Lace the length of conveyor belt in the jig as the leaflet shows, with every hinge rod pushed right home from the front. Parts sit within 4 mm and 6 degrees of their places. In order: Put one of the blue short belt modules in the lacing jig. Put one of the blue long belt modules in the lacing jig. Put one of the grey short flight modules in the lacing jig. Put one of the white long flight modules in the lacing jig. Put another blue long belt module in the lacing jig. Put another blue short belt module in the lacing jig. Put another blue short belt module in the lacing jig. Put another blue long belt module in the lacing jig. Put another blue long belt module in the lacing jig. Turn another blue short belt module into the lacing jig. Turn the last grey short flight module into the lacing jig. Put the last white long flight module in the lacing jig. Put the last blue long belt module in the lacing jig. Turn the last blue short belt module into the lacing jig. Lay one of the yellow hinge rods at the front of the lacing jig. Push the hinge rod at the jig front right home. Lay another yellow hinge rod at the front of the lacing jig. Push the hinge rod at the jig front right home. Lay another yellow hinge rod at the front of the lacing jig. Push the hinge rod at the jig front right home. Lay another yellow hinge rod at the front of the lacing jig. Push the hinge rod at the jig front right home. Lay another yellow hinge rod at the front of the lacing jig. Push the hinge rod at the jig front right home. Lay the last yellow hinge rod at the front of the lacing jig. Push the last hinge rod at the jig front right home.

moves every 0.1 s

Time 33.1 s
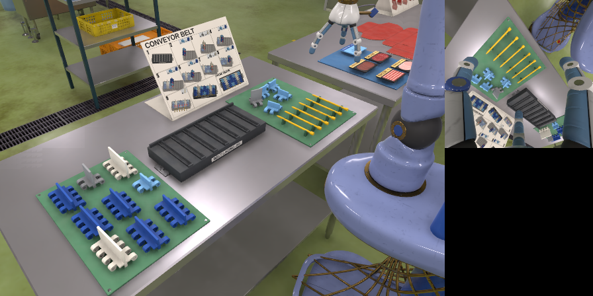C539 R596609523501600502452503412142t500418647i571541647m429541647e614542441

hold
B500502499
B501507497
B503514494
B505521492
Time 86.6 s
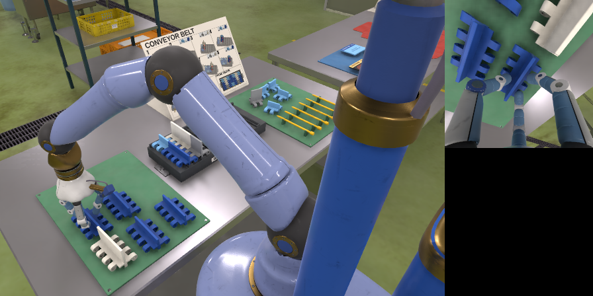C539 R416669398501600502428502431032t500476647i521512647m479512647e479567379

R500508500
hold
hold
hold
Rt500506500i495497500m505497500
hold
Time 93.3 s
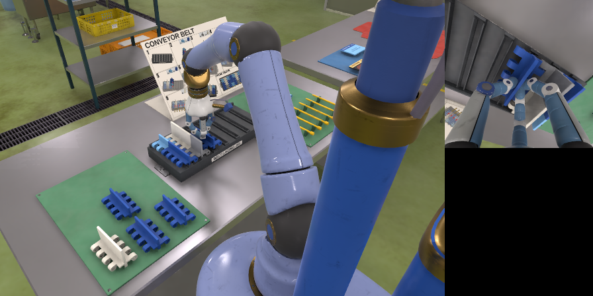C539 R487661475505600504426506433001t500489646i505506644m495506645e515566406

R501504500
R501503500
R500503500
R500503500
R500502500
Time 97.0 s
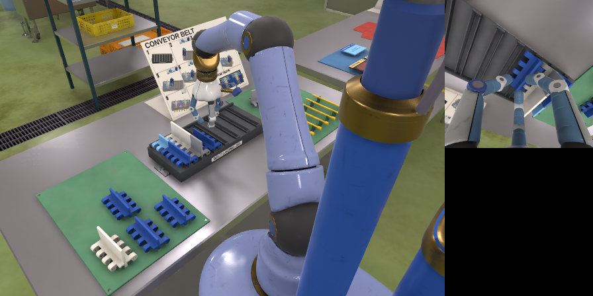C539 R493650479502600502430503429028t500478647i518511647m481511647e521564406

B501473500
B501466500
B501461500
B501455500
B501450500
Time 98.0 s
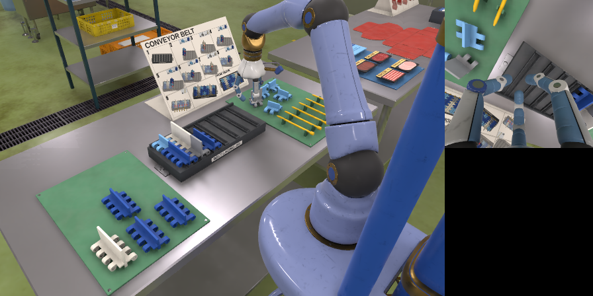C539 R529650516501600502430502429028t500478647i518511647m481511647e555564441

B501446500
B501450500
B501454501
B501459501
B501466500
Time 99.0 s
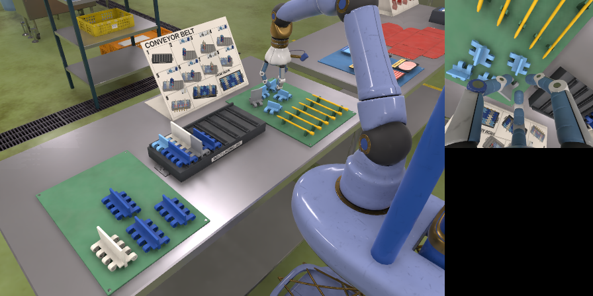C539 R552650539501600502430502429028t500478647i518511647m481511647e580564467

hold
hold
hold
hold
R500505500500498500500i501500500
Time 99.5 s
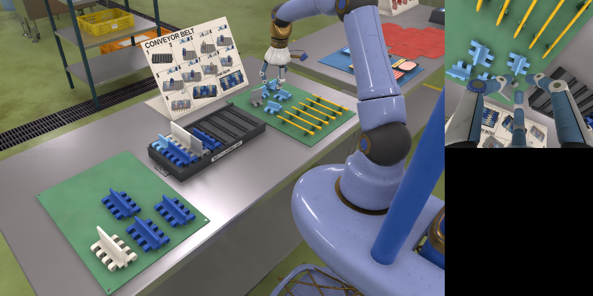C539 R552650539501600502430502428028t500478647i518511647m481511647e580564466

R500510500500495500500t500498500i502501500m499501500
R500514499500492500500
R500517498500491500500m498501500
R500519499500491500500m499500500
R500519499500492500500
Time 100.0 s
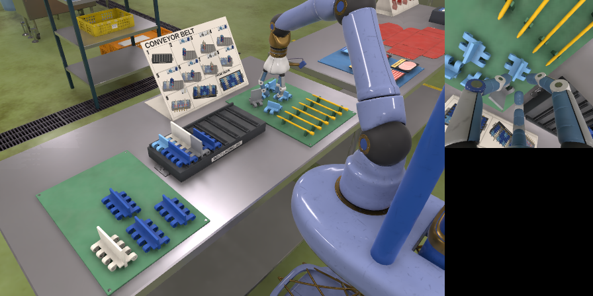C539 R551659539501600502442502419031t500476647i520512647m479512647e580566469

R500519499501495500500
R500520499
R499518500
R500516500
R500512500
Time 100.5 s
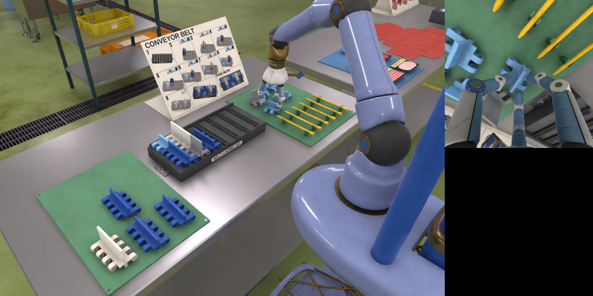C539 R551669539501600503444503417031t500476647i520512647m479512647e580570472

R500508500
R500505500
hold
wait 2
Rt500505500i495497500m505497500
hold
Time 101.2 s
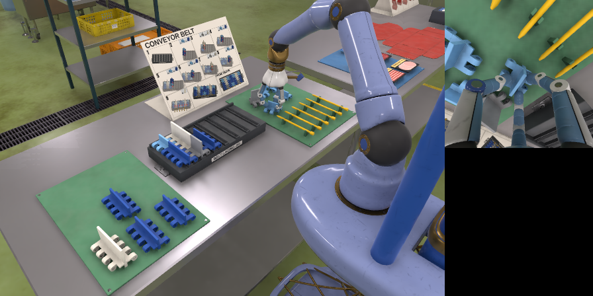C539 R551671539501600503444503417029t500477647i520511647m480511647e579571473

Rt500505500i495497500m505497500
Rt500505500i495497500m505497500
Rt500505500i495497500m505497500
Rt500505500i494497500m505497500
Rt500505500i494497499m505497499
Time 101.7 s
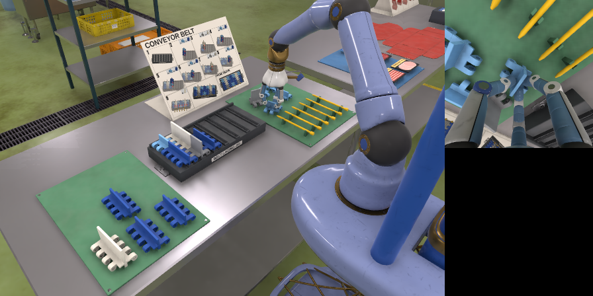C539 R551671539501600503444503417012t500486647i512507647m488507647e579571473

Rt500503500i494497499m505497499
Rt500500499i499499499m505497499
Rt500499499m505497499
Rt500502499i499498499m501499499
Rt500511496i489492494m509494494
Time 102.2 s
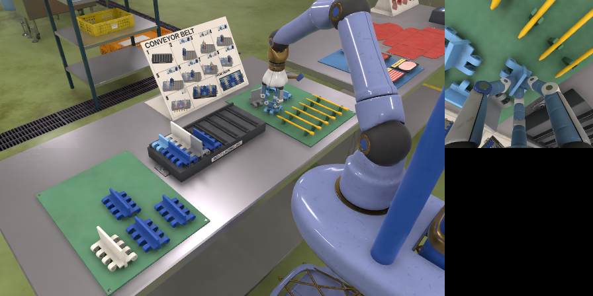C539 R551671539501600503444503417007t500485647i509506647m493505647e579571473

Rt500519491i479487486m518489487
R500496499t500524486i474484478m526484478
R500490499i476484479m525484479
R500484500i476484480
R500479500m524485480
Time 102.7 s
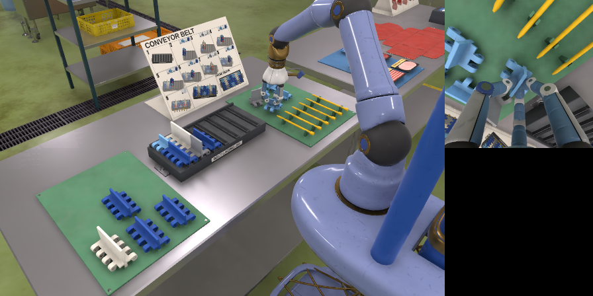C539 R551667538501600503444503417001t500488646i505505645m494505645e580569471

R499474500
R498470499
R491470495
R480476487499502500500
R469484481500503500500
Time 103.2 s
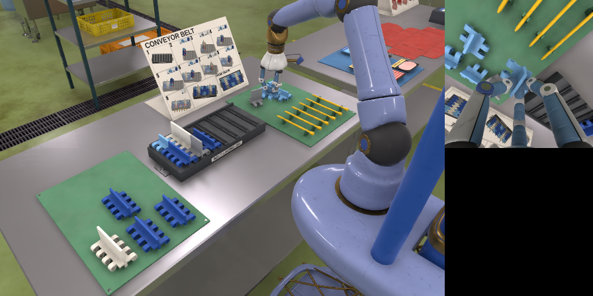C539 R546653536501600503443503418001t500488646i505505645m495505645e579563466

R463493478500504500500
R461499476500504500500
R460501476500504499500
R460500476500504499500
R460500476500505500500
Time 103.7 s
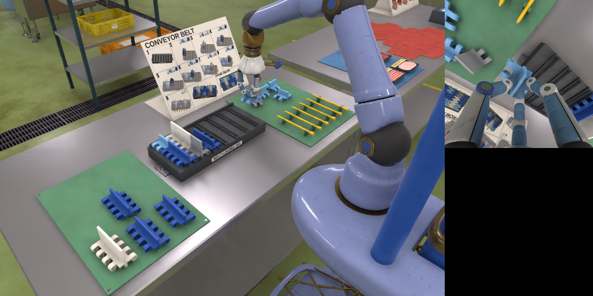C539 R526651523503600503437504422001t500488646i505505645m495505645e569562461

R460500476501505500500
R461499477501504500500
R461499477500504500500
R461500477500505500500
R461500476501505500500
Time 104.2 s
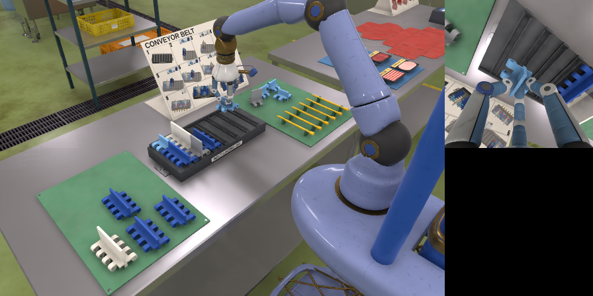C539 R504651509503600504430505429001t500488646i505504645m495505645e558565457

R461500475501504500500
R462500475500504500500
R462499476
R464499478500502501500
R467500480
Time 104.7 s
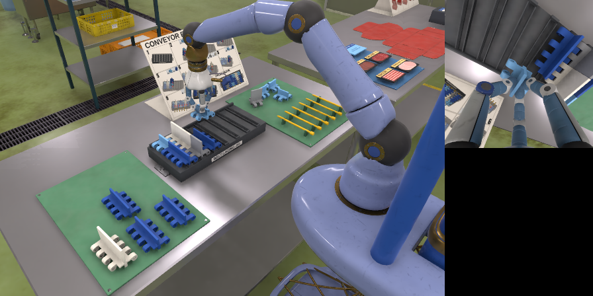C539 R484651496504600504426506433001t500488646i505504645m495505645e546570452

R472502483
R477506487
R484510490
R491513495
R496512498
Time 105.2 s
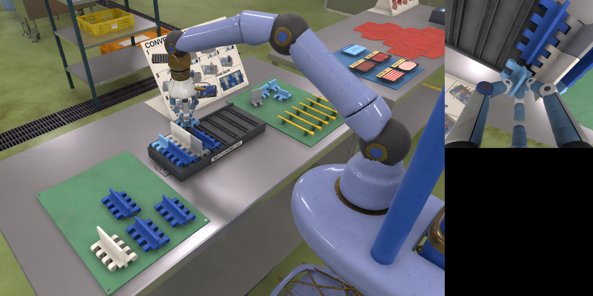C539 R473655489504600504426506433001t500488646i505504645m495505645e538576451

R499509500
R500505500
R501502500
hold
hold
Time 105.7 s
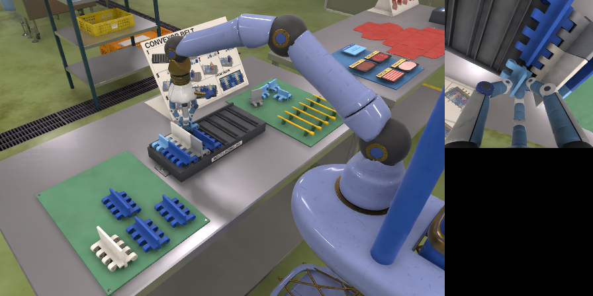C539 R472658489503600504426505433001t500488646i505504645m495505645e538577451

hold
R501499500500500499500
R502499499
R502500497500500499500
R503500497
R503500498500500499500
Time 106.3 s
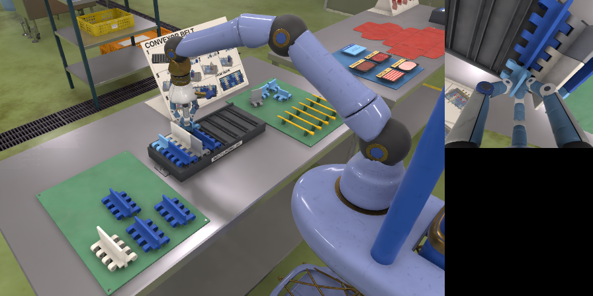C539 R473658488505600504426507433001t500488646i505504645m495505645e538577450

hold
R501500499
hold
R500501500
R500502500
R500503500
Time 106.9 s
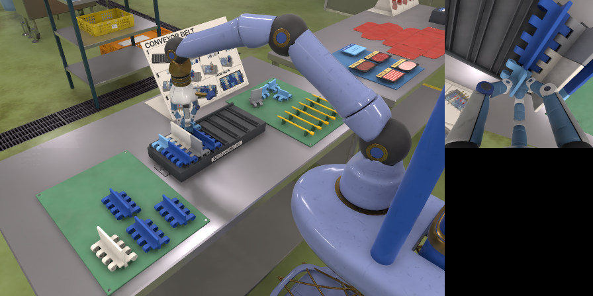C539 R474658488506600504426507433001t500488646i505504645m495505645e538577450

R501504500
R501504500
R500504500
R500504500
R500504500
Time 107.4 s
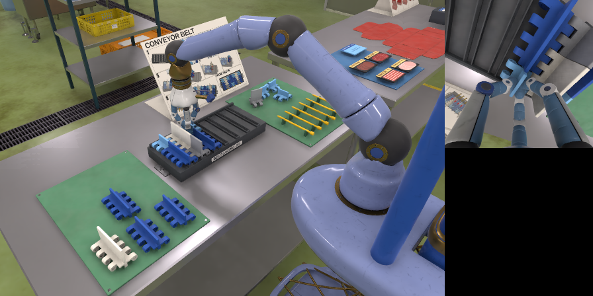C539 R474661488506600504426507433001t500488646i505504645m495505645e537577451

R500503500
R500503500
R500503500
hold
hold
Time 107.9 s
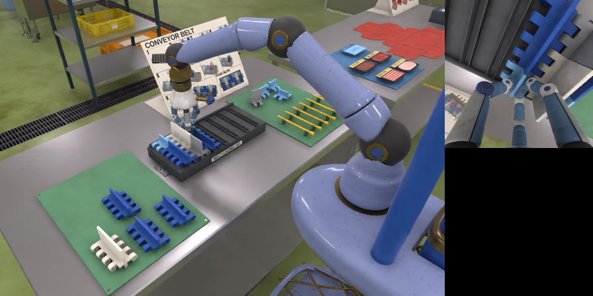C539 R474662488506600504426507433001t500489646i505505645m495505645e537578451

hold
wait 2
R501499501
hold
hold
Rt500517491i481488486m519488486
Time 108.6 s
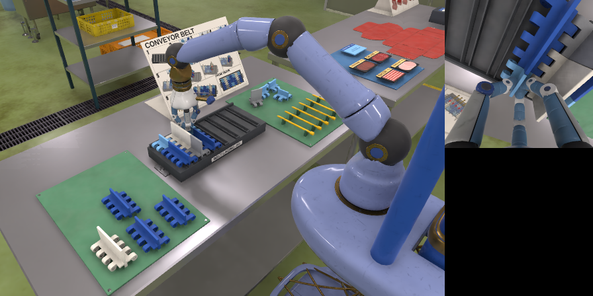C539 R474662488505600504426507433001t500489646i505505645m495505645e537578451

Rt500506497i493496496m507496496
Rt500499500i501500500m499500500
Rt500499500i501500500m499500500
Rt500498500i501500500m499500500
Rt500498499i502500499m498500499
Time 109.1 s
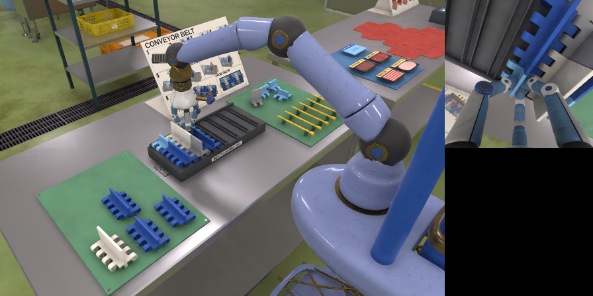C539 R474662488506600504426507433006t500486647i507506646m493506646e537578451

Rt500495499i507503499m494503499
Rt500492500i512505500m488505500
Rt500494500m490504501
Ri506502501m494502501
hold
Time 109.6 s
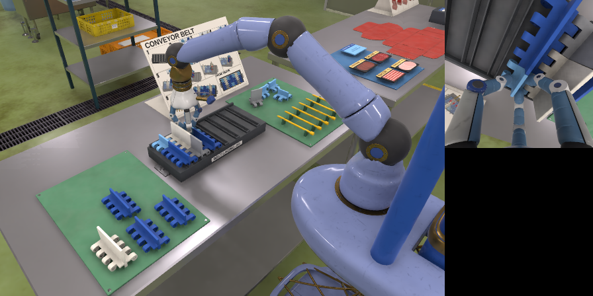C539 R474662488506600504426507433026t500478646i518511646m482511646e537578451

hold
R500491500
R501482501
R506476504
R512477508
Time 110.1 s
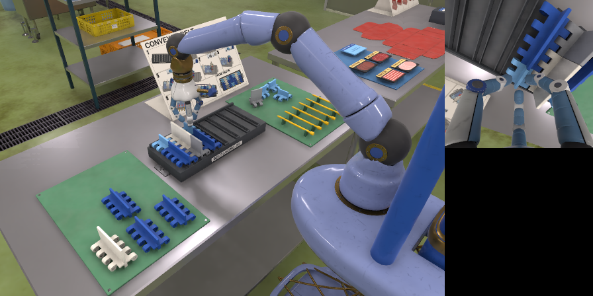C539 R476654489505600505426507433027t500478646i518511646m482511646e539575450

R522485517
R531494526
R536499530
R537500531500499500500i501500500m499500500
R537500530
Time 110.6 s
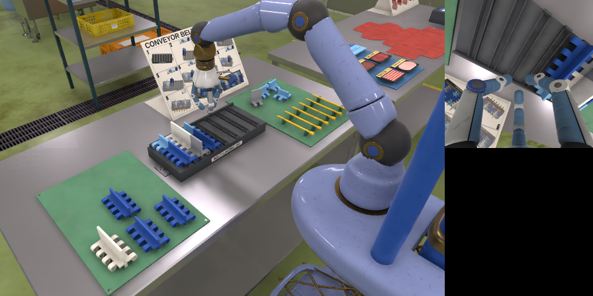C539 R493652504505600504426507433027t500478646i519511646m481511646e549569455

R537500531500499501500
R537500530
R538499530499499500500t500499500i501501500m499501500
R538500530
R537501530
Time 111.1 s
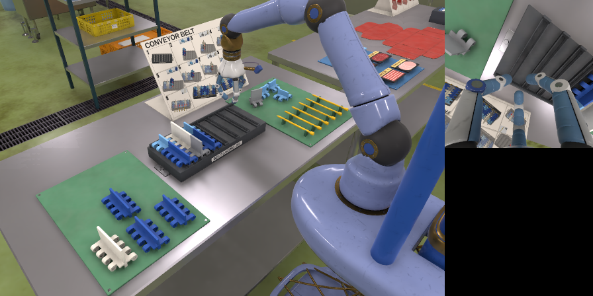C539 R514652521504600503427505432029t500477646i520512646m480511646e560567461

R537500530500499501500
R538500530t500499500m499500500
R538500530
R537500530500499500500
R537500531
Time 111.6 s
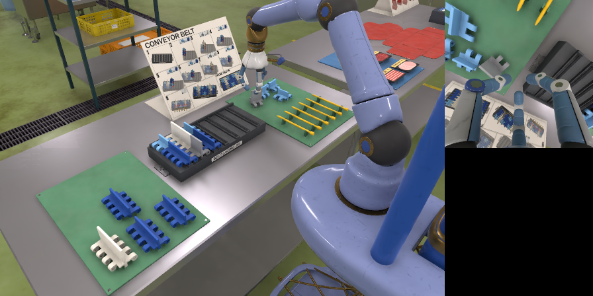C539 R534652538502600503428504430031t500476646i520512646m480512646e570569468

R537500530
R538500530500499500500
R537500530500499501500
R537500530
R536501529
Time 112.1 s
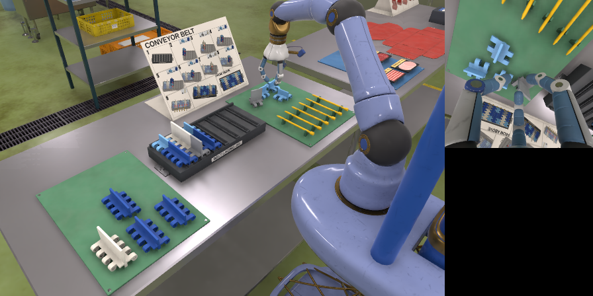C539 R554652554501600502429503430031t500476646i520512646m479512646e579575476

R532508526500500500500
R526515522
R516520513
R506522504
R501518501
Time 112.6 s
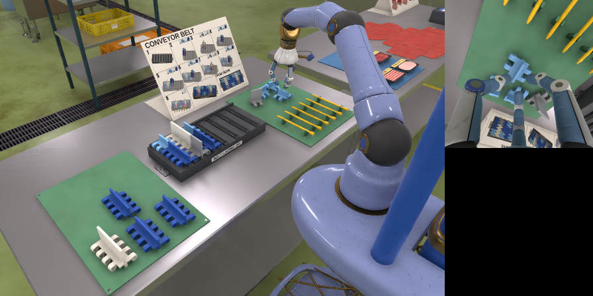C539 R564662562501600502429502429031t500476646i520512646m479511646e583585483

R500512500
R500506500
hold
hold
hold
R499503499500499500500
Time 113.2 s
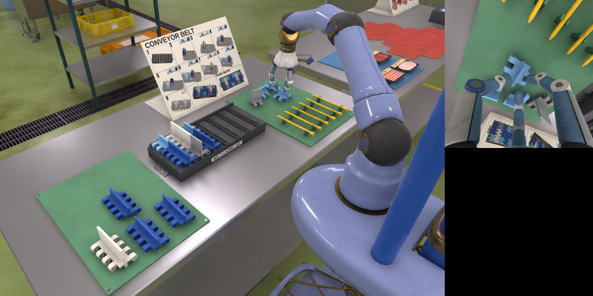C539 R564664562501600502429503429031t500476646i520512646m479511646e583585484

R498507499
R498511499
R500512499
R500510499
R500507500
